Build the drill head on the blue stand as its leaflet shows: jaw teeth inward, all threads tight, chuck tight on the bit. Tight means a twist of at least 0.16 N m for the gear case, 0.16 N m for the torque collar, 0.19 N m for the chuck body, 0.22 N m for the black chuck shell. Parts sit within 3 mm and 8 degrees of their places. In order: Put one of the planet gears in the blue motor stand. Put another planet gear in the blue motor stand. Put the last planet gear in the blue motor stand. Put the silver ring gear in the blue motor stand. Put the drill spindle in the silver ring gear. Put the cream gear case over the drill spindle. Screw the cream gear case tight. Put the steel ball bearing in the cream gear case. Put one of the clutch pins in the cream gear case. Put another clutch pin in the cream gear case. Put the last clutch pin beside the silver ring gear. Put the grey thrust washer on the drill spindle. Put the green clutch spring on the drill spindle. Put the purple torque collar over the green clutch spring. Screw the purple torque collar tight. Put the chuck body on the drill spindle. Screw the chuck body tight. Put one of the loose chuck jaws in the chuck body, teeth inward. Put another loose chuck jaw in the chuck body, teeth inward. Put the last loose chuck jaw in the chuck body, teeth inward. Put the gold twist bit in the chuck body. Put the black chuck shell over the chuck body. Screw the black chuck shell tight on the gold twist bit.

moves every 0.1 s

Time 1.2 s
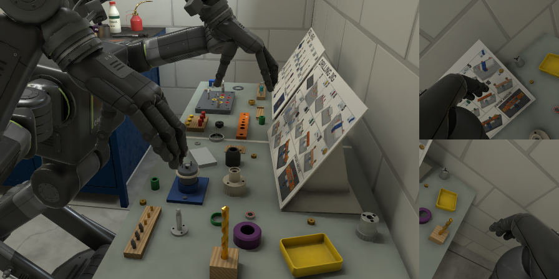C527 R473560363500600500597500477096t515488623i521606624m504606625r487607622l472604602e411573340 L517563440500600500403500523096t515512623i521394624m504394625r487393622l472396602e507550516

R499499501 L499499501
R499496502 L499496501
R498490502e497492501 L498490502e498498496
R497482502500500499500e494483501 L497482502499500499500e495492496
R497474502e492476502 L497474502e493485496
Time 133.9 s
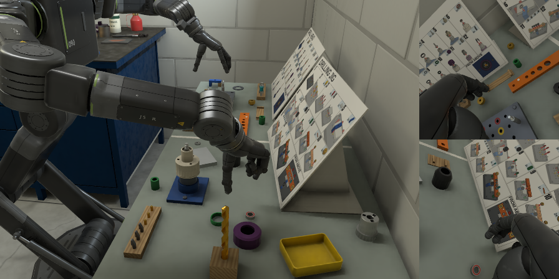C527 R517614417499600501573500569067t515505624i524588626m507588625r490540566l478539560e426544394 L499592571500600500401500513096t515512623i521394624m504394625r487393622l472396602e436542643

R523535484499508499500
R510523493
hold
hold
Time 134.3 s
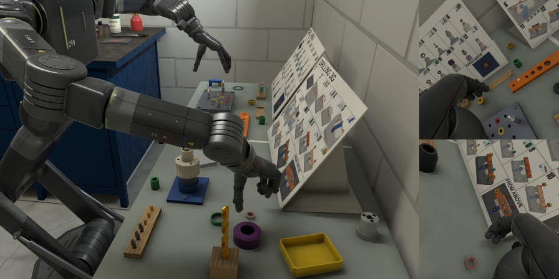C527 R521621415500600501576500565067t515505624i524588626m507588625r490540566l478539560e431550399 L499592571500600500401500513096t515512623i521394624m504394625r487393622l472396602e435542643

hold
hold
Ri500501500m500499500
Rt500496501i498506501m499487496
R499499500t501490500i495512500m498466480
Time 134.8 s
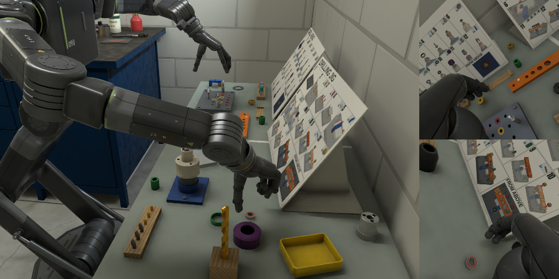C527 R521621415500600500576500565068t515504625i523590626m506585625r490540566l478539560e431550399 L500592571500600500401500513096t515512623i521394624m504394625r487393622l472396602e436542643

Rt501485499i494515498m499460462
Rt501487498i494511497m501471459
Rt500492498i496506498
hold
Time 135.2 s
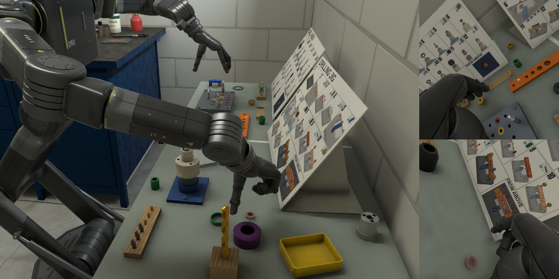C527 R521621415500600500576500565070t515489623i516605624m506544581r490540566l478539560e431550399 L499592571500600500401500513096t515512623i521394624m504394625r487393622l472396602e435542643

R499499500m500499494
Rm500500495
hold
hold
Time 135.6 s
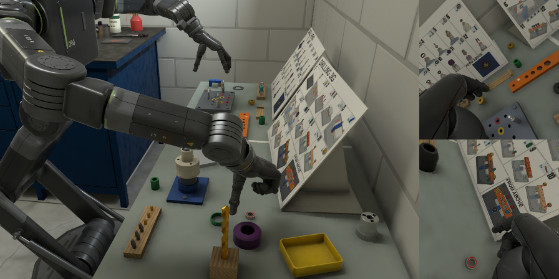C527 R521621415500600500576500565071t515488623i515606624m506543574r490540566l478539560e431550399 L499592571500600500401500513096t515512623i521394624m504394625r487393622l472396602e436542643

hold
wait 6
R499503500500502500500t500506502i500494502
R498507499500503500500t500514502i500487502
R498510499500504500500t500516500i500483498
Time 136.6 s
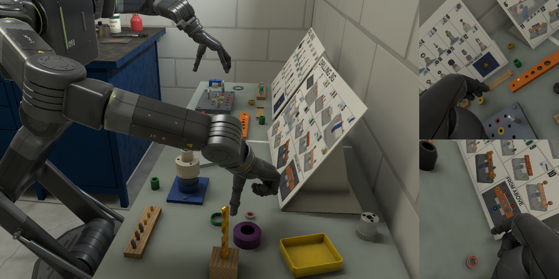C527 R521623414500600500577500563063t515494624i515600625m506543574r490540566l478539560e431551399 L499592571500600500401500513096t515512623i521394624m504394625r487393622l472396602e436542643

R499510500500504500500t500513496i500488495
R499510500500504500500t500510490i500490488
R499511501500505500500t501511484i501489485
R499511500500505499500t501509486i501489488
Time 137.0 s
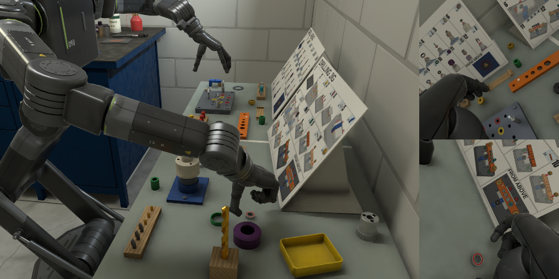C527 R521627414500600500581500559035t516511615i516581614m506543574r490540566l478539560e431552400 L499592571500600500401500513096t515512623i521394624m504394625r487393622l472396602e436542643

R499511501500505499500t501511491i501490494
R499510500500504500500t499502499i499501501
R499511500500503500500t500509498i501494498m500500498r500500498l501501498
R500513500500502500500t500503499i500498499m500501500r501500500l501500500
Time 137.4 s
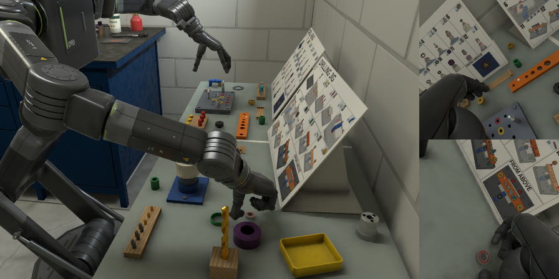C527 R521632414500600500584500554024t516520607i516574609m506543574r490540566l479539559e431555400 L499592571500600500401500513096t515512623i521394624m504394625r487393622l472396602e436542643

R499514500t500501499i501496498r500500501e503505505
R499510501t500504499i501494498m500500499r500500499l500500499
Rt500500501i500500501m500500501r499500500l500500501
Rt500502500i500497500m500500499r500500499l500500499
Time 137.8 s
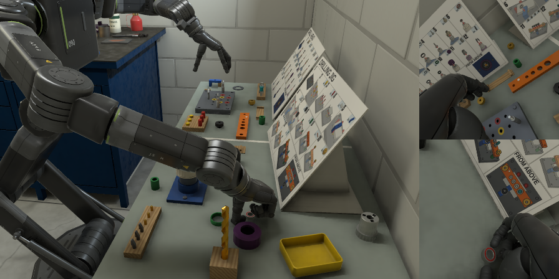C527 R521636414500600500584500553016t516525606i517568606m506544573r490540565l479539559e432556402 L500592571500600500401500513096t515512623i521394624m504394625r487393622l472396602e436542643

Rt500498500i499503501m500500501r500500501l500500501
Rt501498500i500503501
Rt501504500i500496501
Ri500496501
Ri500495500
